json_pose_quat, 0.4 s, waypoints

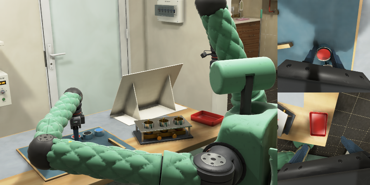R 398 -558 214, 1 0 -100, 9 -100 0, 110. L 846 41 23, 0 0 -100, 74 -68 0, 46. Camera -335 1214 737, 55 -79 -29, -83 -56 -3
{"right": {"position": [0.398, -0.558, 0.214], "rotation": [0.001, 0.999, 0.046, 0.002], "gripper": 0.110}, "left": {"position": [0.846, 0.041, 0.023], "rotation": [0.000, -0.916, -0.402, -0.002], "gripper": 0.046}}

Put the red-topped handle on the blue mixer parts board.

{"right": {"position": [0.399, -0.558, 0.214], "rotation": [0.000, 0.999, 0.046, 0.003]}, "left": {"position": [0.846, 0.041, 0.022], "rotation": [0.000, -0.916, -0.402, -0.003], "gripper": 0.069}}
